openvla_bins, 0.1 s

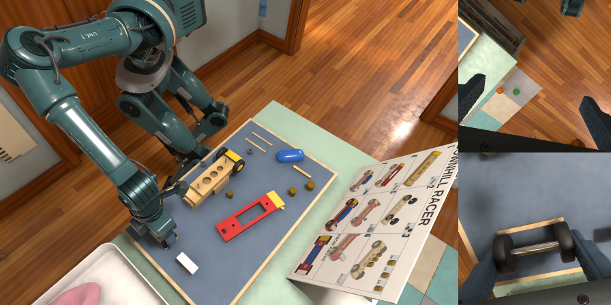R -173 195 732, 0 59 81, 75 54 -39, 76. L 105 -437 845, 0 59 81, 20 -79 58, 110. Base. Camera 758, 0 -59 -81

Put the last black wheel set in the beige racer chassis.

128 123 121 128 128 128 165 128 128 128 128 128 128 255 128 128 128
